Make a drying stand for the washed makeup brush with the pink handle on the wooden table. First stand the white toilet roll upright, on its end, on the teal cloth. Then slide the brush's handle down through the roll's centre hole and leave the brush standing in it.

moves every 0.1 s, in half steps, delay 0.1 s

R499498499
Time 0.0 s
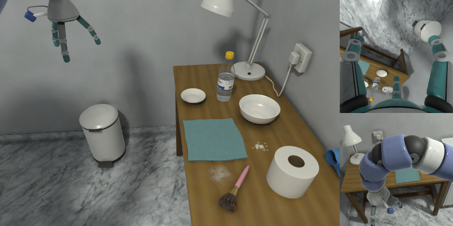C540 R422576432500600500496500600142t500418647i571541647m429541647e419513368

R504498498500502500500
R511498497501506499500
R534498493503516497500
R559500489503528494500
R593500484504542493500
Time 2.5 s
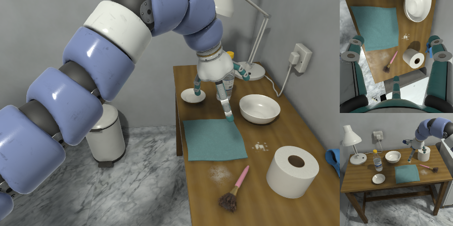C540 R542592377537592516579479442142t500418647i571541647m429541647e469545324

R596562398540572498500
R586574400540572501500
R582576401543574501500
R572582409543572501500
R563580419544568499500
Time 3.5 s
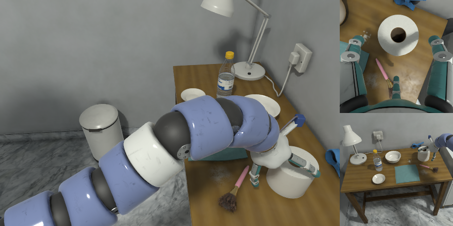C540 R572621343554581523498529404142t500418647i571541647m429541647e475582303

R499500501500500500500
R497500503
hold
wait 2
R496498502
hold
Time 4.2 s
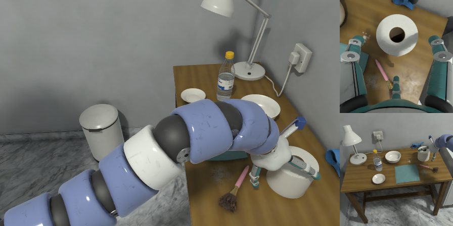C540 R572622343554581523497529404142t500418647i571541647m429541647e475584302

hold
hold
R500500503
R504506504
R512514508
R519524509
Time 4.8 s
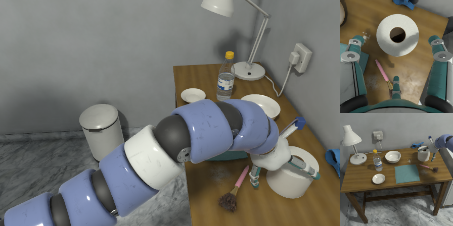C540 R573623343554581523497529404142t500418647i571541647m429541647e475584303

R522532512
R523538513
R522534512
R519530509
R516526506
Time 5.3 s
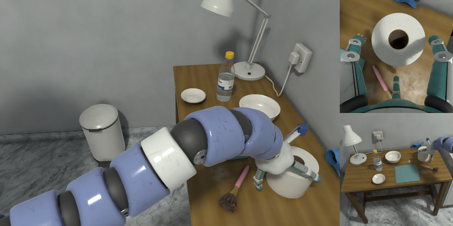C540 R578630346554581523497529404142t500418647i571541647m429541647e480582302

R510522504
R506514503
hold
hold
hold
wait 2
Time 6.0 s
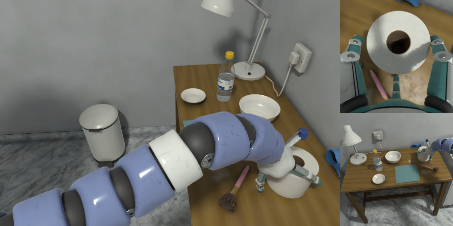C540 R580634346554581523497529404142t500418647i571541647m429541647e482582301

hold
hold
R500498500
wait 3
Rt500505500i495497500m505497500
Rt500512500i490494500m510494500
Rt500511500i490494500m510494500
Rt500509500m509495500
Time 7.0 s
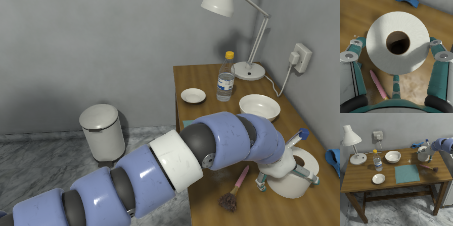C540 R580634346554581523497529404131t500427647i564537647m437536647e482582301

Rt500506500i504502500m509495500
Rt500494500m509495500
R497496500i504502500m509495500
R499494501t500500501i492496501m501499500
R499488501t500510501i486492502m504498501
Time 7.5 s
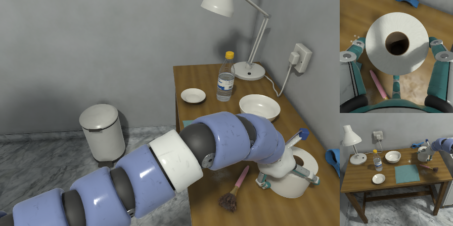C540 R580634346554581523497529404124t500425647i566538647m450529647e482582301

R499478501t500507500i497498500m503499500
R497466500t500502499m502499499
R499460501t500504500i497495501m505497499
R499460501t500507501i490491502m508495499
R499474501t500508501i488491502m509495500
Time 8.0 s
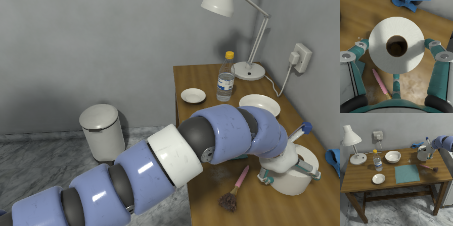C540 R580628346554581523497529404112t500432647i560536647m454527647e482580301

Rt500511501i486490501m510494499
Rt500514500i487489500m508495499
Rt500514500i489488500
hold
hold
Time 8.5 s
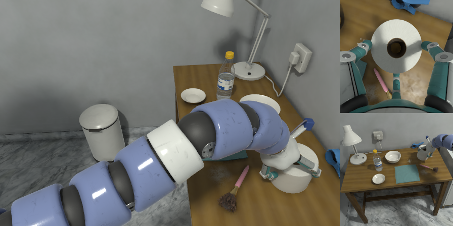C540 R580626346554581523497529404100t500435647i555536647m463522646e482578302

R497502500i491486501m504498500
R497506500
R497510500
R500510500t500508501i492492501
R499510501t500502501i497498501m501500500
